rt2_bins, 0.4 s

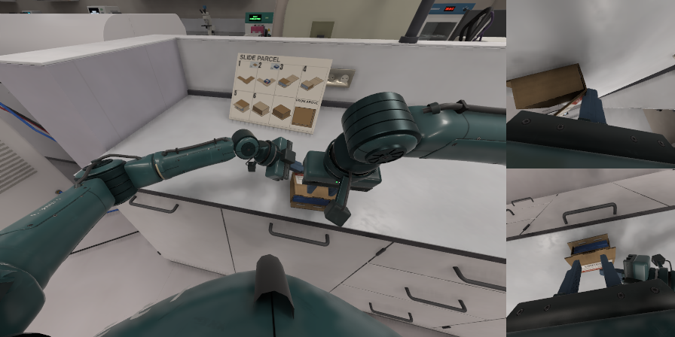R 369 -125 1012, 37 -4 -93, 9 100 -1, 36. L 499 -113 950, 20 -81 -55, 87 -10 48, 0. Base. Camera 112 7 1301, 73 6 -68, 8 -100 0

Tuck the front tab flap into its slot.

0 129 127 127 128 128 128 172 128 128 128 128 128 128 254 128 128 128
